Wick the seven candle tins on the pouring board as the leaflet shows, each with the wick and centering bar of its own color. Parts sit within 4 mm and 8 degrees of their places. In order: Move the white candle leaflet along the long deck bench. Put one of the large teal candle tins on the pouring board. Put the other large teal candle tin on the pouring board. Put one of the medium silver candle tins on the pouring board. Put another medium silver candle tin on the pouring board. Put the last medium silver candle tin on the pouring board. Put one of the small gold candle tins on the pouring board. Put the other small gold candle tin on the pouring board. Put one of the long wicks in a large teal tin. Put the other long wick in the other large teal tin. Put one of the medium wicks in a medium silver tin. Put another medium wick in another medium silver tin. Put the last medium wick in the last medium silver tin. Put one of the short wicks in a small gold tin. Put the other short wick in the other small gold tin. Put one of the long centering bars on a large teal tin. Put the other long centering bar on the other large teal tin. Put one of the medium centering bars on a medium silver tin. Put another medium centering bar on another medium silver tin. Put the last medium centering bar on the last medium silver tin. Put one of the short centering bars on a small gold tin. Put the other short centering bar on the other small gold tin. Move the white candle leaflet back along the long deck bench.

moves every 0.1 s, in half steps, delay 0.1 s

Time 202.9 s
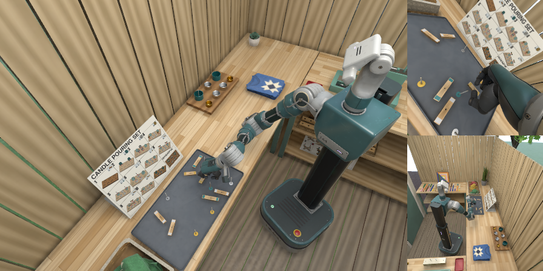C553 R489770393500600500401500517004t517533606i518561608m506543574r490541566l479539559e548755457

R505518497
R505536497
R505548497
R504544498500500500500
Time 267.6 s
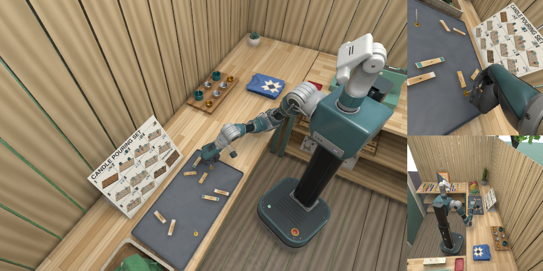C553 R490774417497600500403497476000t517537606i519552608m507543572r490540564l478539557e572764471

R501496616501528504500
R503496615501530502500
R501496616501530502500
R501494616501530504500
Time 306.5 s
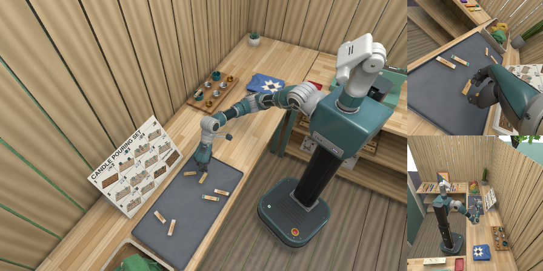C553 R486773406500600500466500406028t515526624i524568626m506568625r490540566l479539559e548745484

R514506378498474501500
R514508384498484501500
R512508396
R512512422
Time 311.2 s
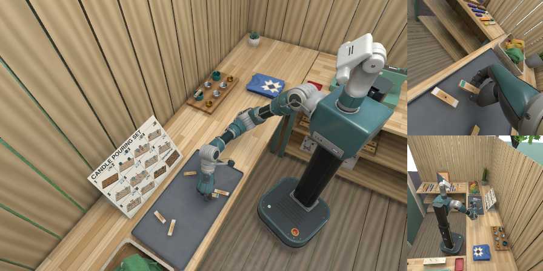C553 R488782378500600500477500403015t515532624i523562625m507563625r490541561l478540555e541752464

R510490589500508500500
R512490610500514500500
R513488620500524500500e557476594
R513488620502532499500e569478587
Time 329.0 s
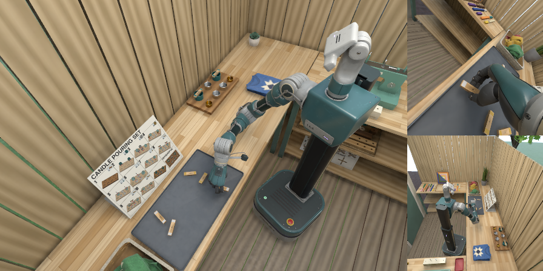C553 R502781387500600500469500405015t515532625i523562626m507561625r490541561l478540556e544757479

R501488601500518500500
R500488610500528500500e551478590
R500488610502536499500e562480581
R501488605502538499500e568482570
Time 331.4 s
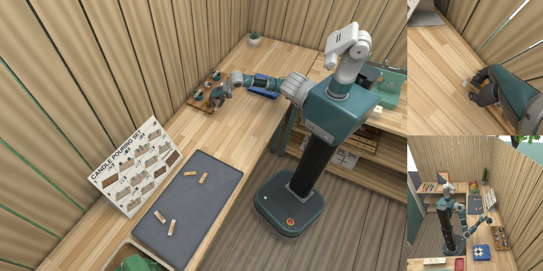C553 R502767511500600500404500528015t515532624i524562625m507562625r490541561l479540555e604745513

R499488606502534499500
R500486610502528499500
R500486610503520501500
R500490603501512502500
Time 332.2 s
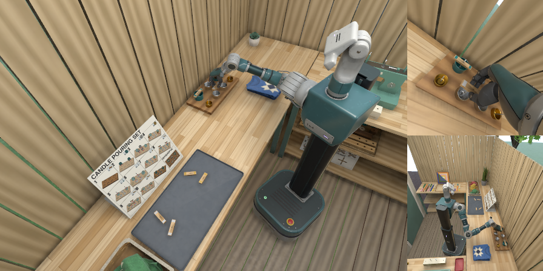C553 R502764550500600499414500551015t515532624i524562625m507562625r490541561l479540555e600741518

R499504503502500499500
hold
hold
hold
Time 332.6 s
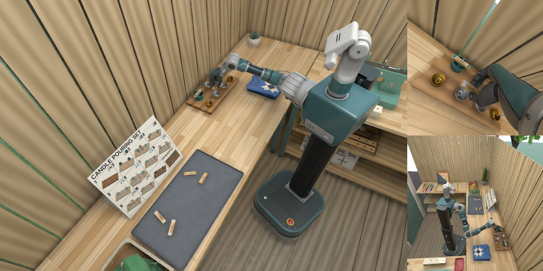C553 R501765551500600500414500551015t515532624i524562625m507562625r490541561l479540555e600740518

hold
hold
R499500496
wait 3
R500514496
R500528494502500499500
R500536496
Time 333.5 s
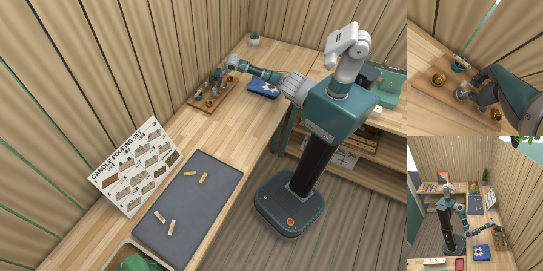C553 R501767551500600500414500551015t515532624i524562625m507562625r490541561l479540555e600741518

R500532496498500501500
R501530497493500505500
R501526497490500508500t500504499m500497499
R502524499488500509500
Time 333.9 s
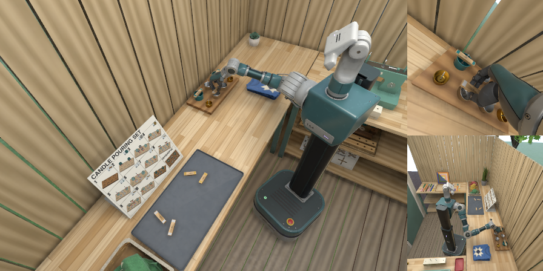C553 R501774550499600498414500551015t515532624i524562625m507562625r490541561l479540555e601743516

R502522499490500506500
R502518499493500505500
R499512498
R500506500502500499500
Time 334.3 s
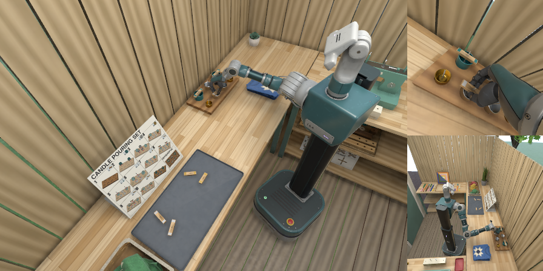C553 R501778550494599492414499551015t515532624i524562625m507562625r490541561l479540555e602746513

R501502502505500496500
R500502500512500493500
R498502494518500491500
R496502491514500492500
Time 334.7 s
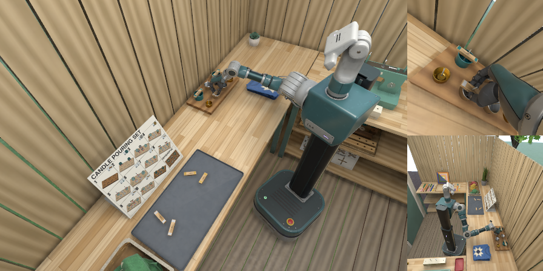C553 R501779551498600497414499551015t515532624i524562625m507562625r490541561l479540555e602746513

hold
hold
hold
hold
R500496496t500503500m500498500
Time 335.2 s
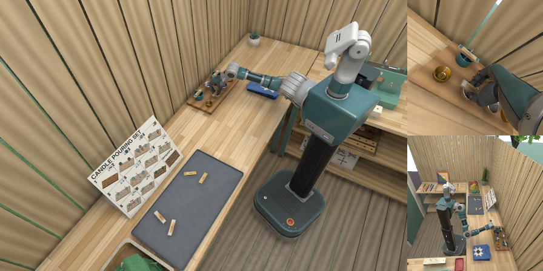C553 R501779551500600501414499551015t515532624i524562625m507562625r490541561l479540555e601745514

Rt500501500i500499500m500499500
Rt500500499i500501500m500501500
R499500498t500499500i500502500m500502500
Rt500498500i500502500m500502500
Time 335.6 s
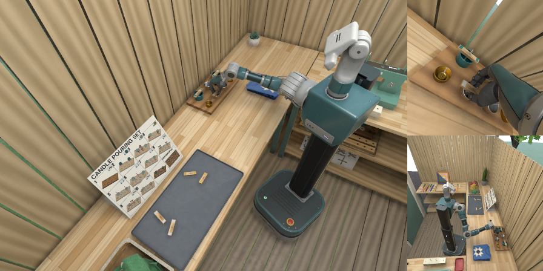C553 R501779550500600501414499551017t515531624i524563625m507562626r490541561l479540555e601745514

Rt500497500i500503500m500503500
Rm500503500r500500502l500500501
Rl500500502
Rr500500502
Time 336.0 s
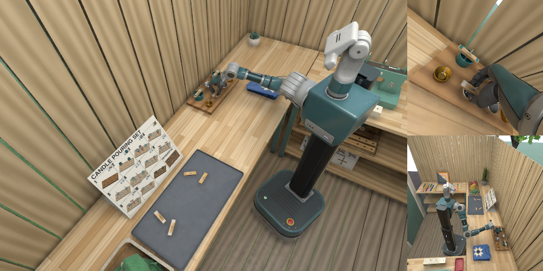C553 R501779550500600501414499551023t515528624i524566625m507566626r490541562l479540555e601745514

R501492497r500500502l500500502
R500482496
R499466496r500500502
R496454491t500497500i500502500m499502499l500499501
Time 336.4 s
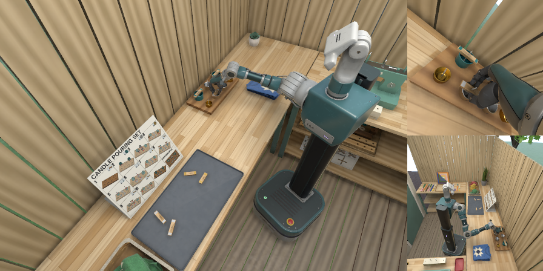C553 R501777550500600501414499551023t515528624i524566625m507566626r490541564l478540558e601745514

R490450463
R481456430500498500500r500500501l500500501
R472472401m500501500l501500501
R468488388499496498500
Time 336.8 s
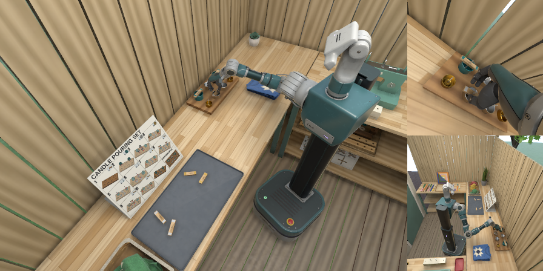C553 R499768541500600501414499551028t515525624i524568625m506568625r490540566l478539559e600744515

R467498384499494498500e467512494
R467500384499494498500e464512495
R467502384500494500500e458514493
R467502384498492501500
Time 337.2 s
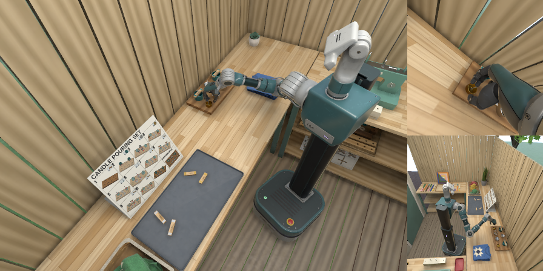C553 R492767518500600501412500548028t515525624i524568625m506568625r490540566l479539559e594747514

R467502384498492501500
R470502385500492500500
R469502383500492500500
R469502383497492499500e431508482
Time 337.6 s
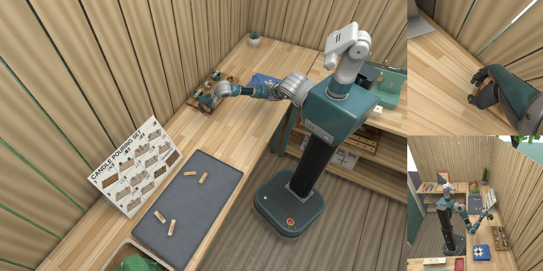C553 R486768495500600502410499543028t515525624i524568625m506568625r490540566l479539559e583750511

R469500383497492499500
R470500385500492500500
R470502385500492500500
R470502385498492501500
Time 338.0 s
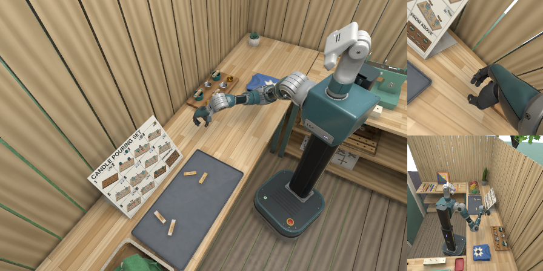C553 R479768472500600501408500539028t515525624i524568625m506568625r490540566l479539559e568752506

R469500383498492501500
R471500383498492501500
R471500384498492501500
R471502384498492501500e436504431
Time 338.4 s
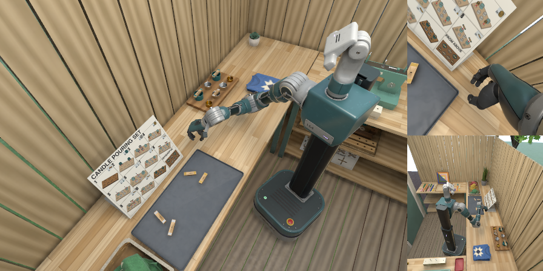C553 R473769449500600501406500534028t515525624i524568625m506568625r490540566l479539559e553754495

R471502384498490501500
R472500386498490501500
R474500386498492501500
R473500384500492500500
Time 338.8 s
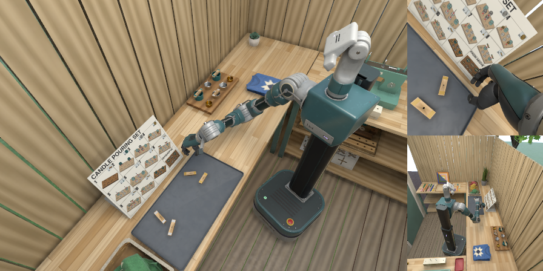C553 R466770426500600500404500528028t515525624i524568625m506568625r490540566l479539559e541755480

R471500384500492500500
R472500386498492501500
R474500386498492501500
R474500386499494503500
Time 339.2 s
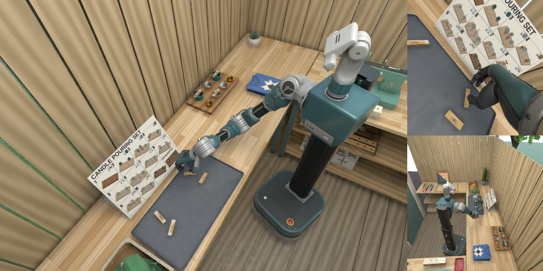C553 R460770403501600500403501523028t515525624i524568625m506568625r490540566l479539559e532754460

R472498386499494503500
R473500388
R476500396
R478500406
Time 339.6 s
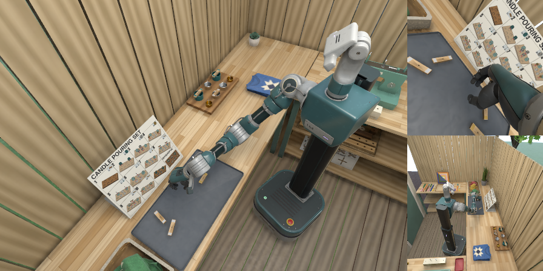C553 R453771380501600500402501520028t515525624i524568625m506568625r490540566l479539559e528749440

R484500431
R491500454
R498500479
hold
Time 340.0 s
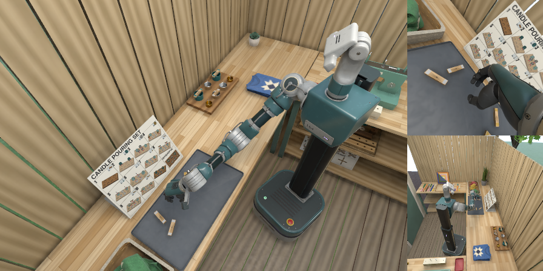C553 R450771367501600500402501520028t515525624i524568625m506568625r490540566l479539559e526742426

hold
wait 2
R503498501
R503498503
R504498505
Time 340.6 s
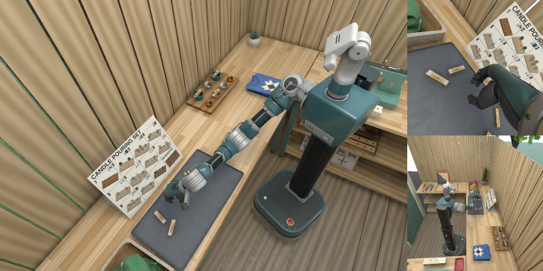C553 R450771367500600500402500520028t515525624i524568625m506568625r490540566l479539559e526742426

hold
hold
hold
B503502500
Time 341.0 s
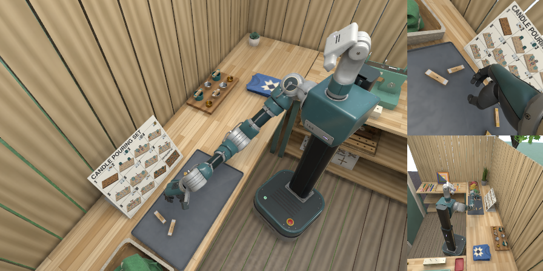C553 R450771368500600500402500520028t515525624i524568625m506568625r490540566l479539559e526742426

B511509499
B523519497
B534528496
B540533496
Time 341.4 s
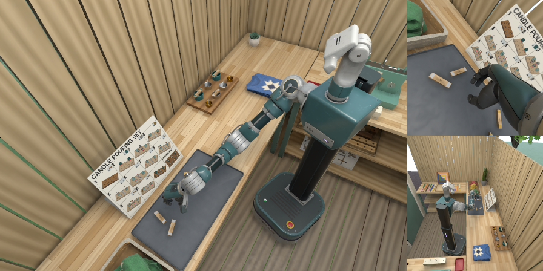C553 R448771362500600499402500521028t515525624i524568625m506568625r490540566l479539559e525742421

B540533497
B533527497
B522517498
hold
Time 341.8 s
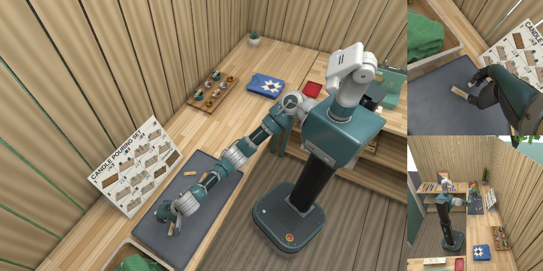C553 R443771343500600500402500522028t515525624i524568625m506568625r490540566l479539559e520742403

hold
hold
hold
hold
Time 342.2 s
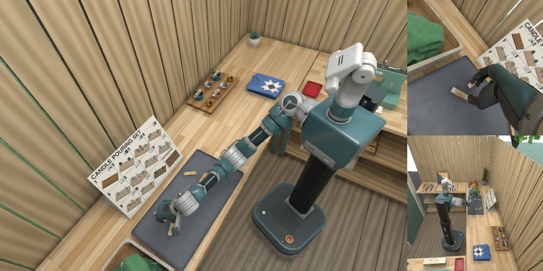C553 R443771344500600500402500522028t515525624i524568625m506568625r490540566l479539559e520742401

hold
hold
hold
hold
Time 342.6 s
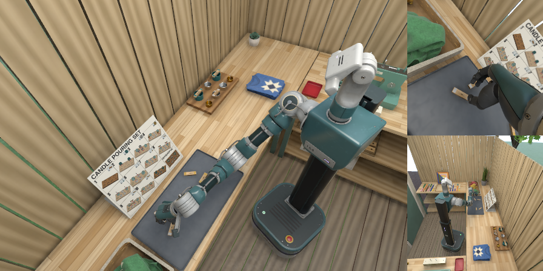C553 R443771343500600500402500522028t515525624i524568625m506568625r490540566l479539559e520742400

hold
R502518499
R502540499
R504564498
R504574498
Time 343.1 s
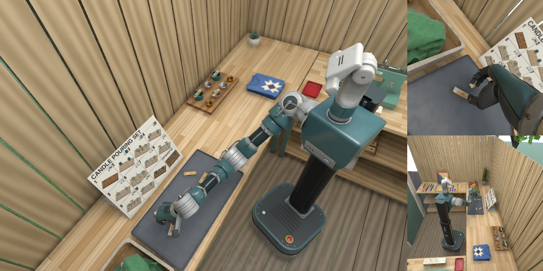C553 R443775343501600500402501522028t515525624i524568625m506568625r490540566l479539559e520743401

R504572498
R504556498
R504538498
R503526501
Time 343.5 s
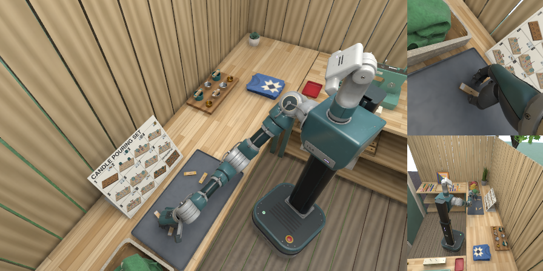C553 R443789343501600500402501522028t515525624i524568625m506568625r490540566l479539559e523745400

R503512501
hold
hold
R503500501
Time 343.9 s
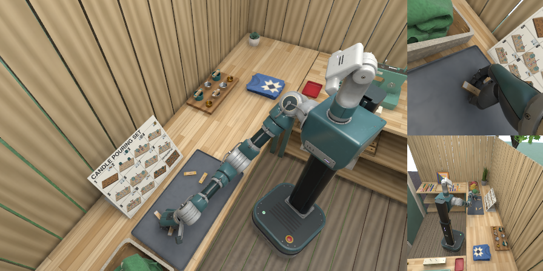C553 R443792343500600500402500522028t515525624i524568625m506568625r490540566l479539559e524746400

R503496501t500501500i500498500m500498500
Rt500507500i500492500m500493500
R503496501t500511500i500489500m500489500
Rt500501500i499500500m501500500
Rt501502499i499500499m500500499r500500498l500500499
Rr500500497l500500498
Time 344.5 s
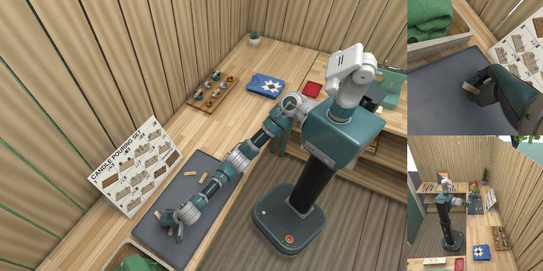C553 R443791343500600500402500522016t515531624i524561626m506562625r490540566l479539559e523746400

Rt501504500i500497500m500497500l500500497
Rt500503500i500497500m500497500r500500497
R502494499l500501498
R503482501t500504499r499501498
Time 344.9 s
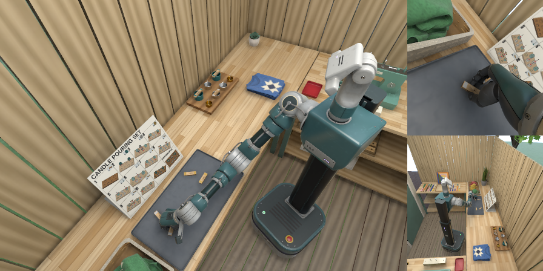C553 R443791343500600500402500522015t515532624i523562625m507562625r491540563l479539557e523746400

R503466501
R503452501
R502448499
R504462498
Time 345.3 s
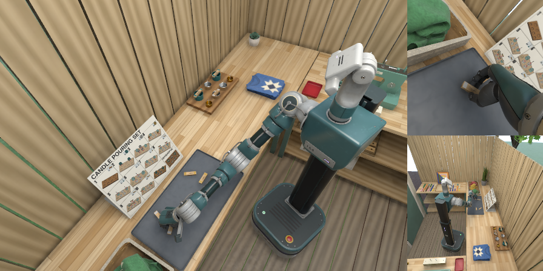C553 R443786343500600500402500522015t515532624i523561625m507562625r490541561l478540555e523745401

hold
hold
hold
R505496524
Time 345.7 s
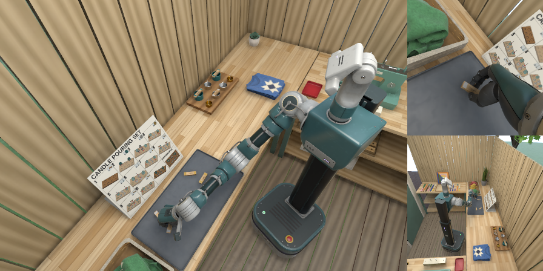C553 R443781343500600500402500522015t515532624i523561625m507562625r490541561l478540555e522745400

R512494549
R517492584e505532576
R521490604500502500500e508532592
R522490616500504500500
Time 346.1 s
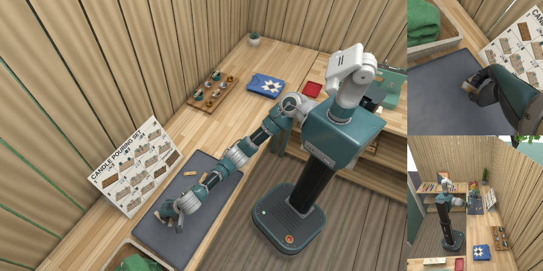C553 R445780354500600500402500522015t515532624i523561625m507562625r490541561l478540555e523751414

R522490616500504500500
R524490616502506499500
R524490616502506499500
R524490616502506499500
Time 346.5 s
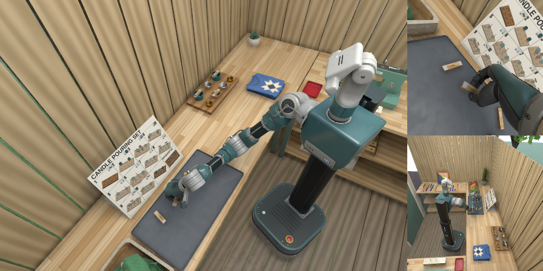C553 R449778375500600500403500525015t515532624i523561625m507562625r490541561l478540555e527754429

R523490618500506500500
R523490618500508500500e529496596
R523490618502508499500
R524490616502508499500
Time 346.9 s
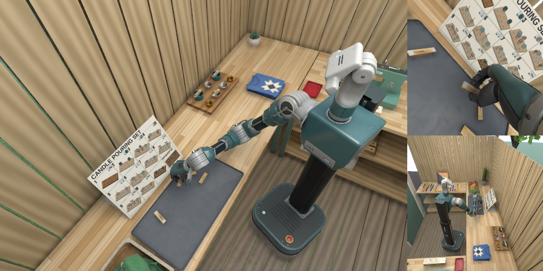C553 R453777399499600500404499529015t515532624i523561625m507562625r490541561l478540555e533756448

R524490616500506500500
R524490616500506500500
R524488616502506499500
R524490616502506499500
